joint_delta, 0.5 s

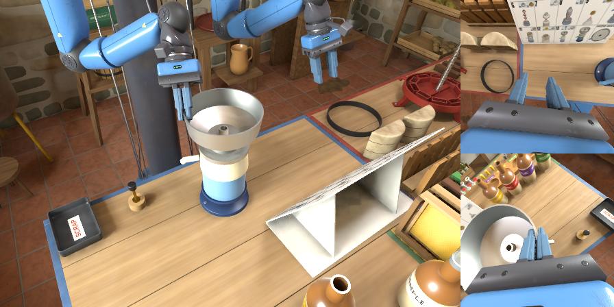R joints -44 -10 130 -37 -98 -117, 411 -84 314, 61 -24 -75, -49 -87 -12, 7. L joints 20 -3 129 0 -106 151, 434 344 302, 32 12 -94, -13 -98 -17, 39. Torso joints 815. Base. Camera 987 -316 776, -61 38 -69, 52 85 1

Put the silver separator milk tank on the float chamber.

R501500499502502501518 B500500500
